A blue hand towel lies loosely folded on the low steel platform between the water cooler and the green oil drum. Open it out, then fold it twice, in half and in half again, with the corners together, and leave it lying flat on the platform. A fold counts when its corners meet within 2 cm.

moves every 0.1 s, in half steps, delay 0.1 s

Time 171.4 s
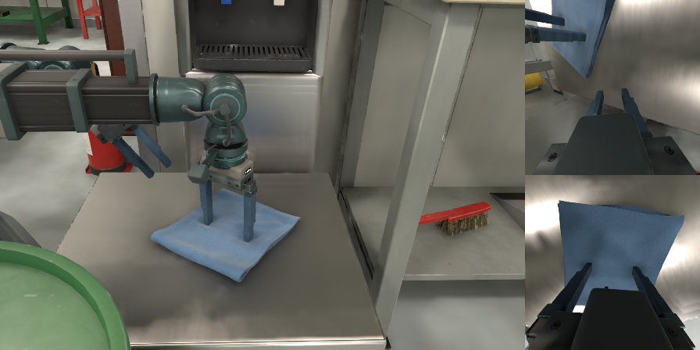C531 R488619397501600500588499452076e462556395 L452607430557582502418557497033e392556431

R485498498500482500500
R484498500500482500500
R486498501500482500500
R486498501499482502500
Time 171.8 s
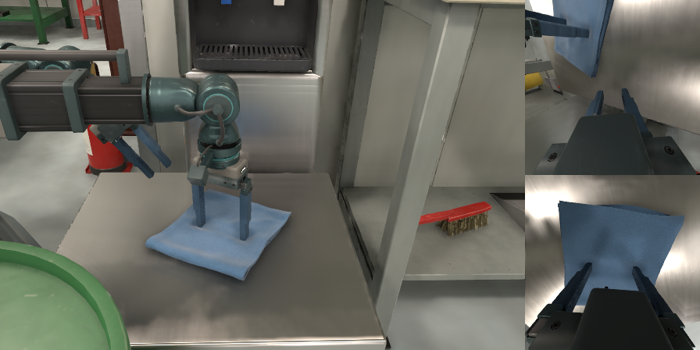C531 R485619397501600500593499465076e460556395 L452607430557582502418557497033e392556431

R484498500500482500500
R484498500500480500500
R484498500500480500500
R486498501499482502500
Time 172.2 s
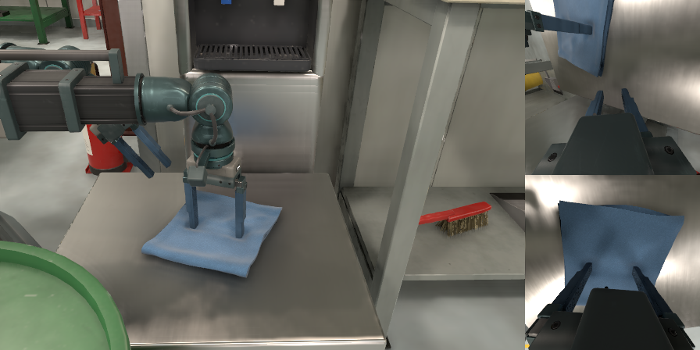C531 R482619397501600500597499477076e457556395 L452607430557582502418557497033e392556431

R484498500499482502500
R485498498500482500500
R485498498500482500500
R487498499500482500500
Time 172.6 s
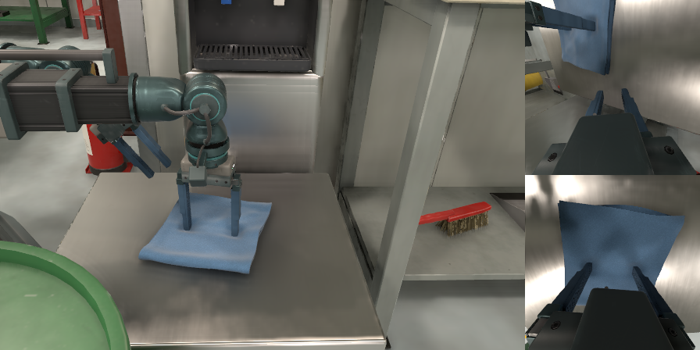C531 R480619397501600500599499488076e455556395 L452607430557582502418557497033e392556431

R486498501500482500500
R487498499500486500500
R488498500499488502500
R491498499499490502500
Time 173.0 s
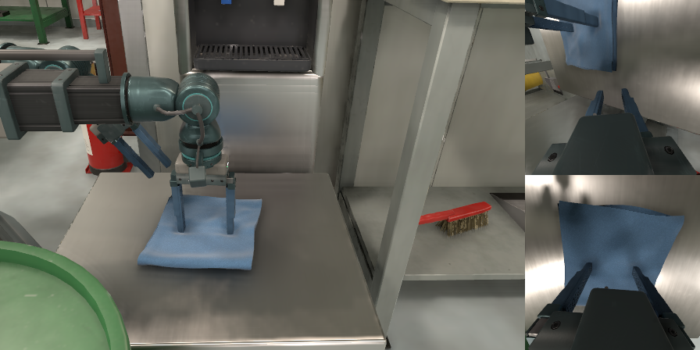C531 R478619397501600500600499498076e453556395 L452607430557582502418557497033e392556431

R491498499500492500500
R493498500500494500500
R494498499
hold
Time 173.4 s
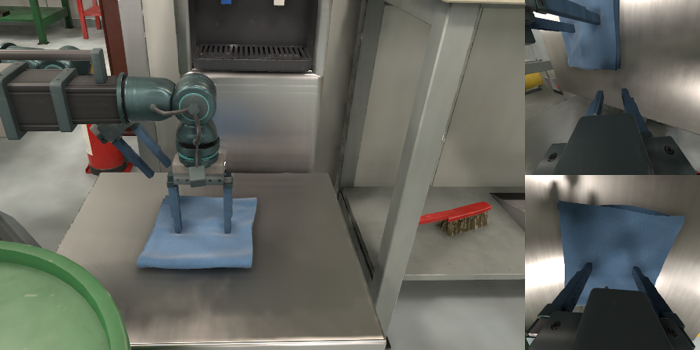C531 R477619397501600500600499503076e452556395 L452607430557582502418557497033e392556431

R497498501500498500500
hold
hold
R498494499 L500492500
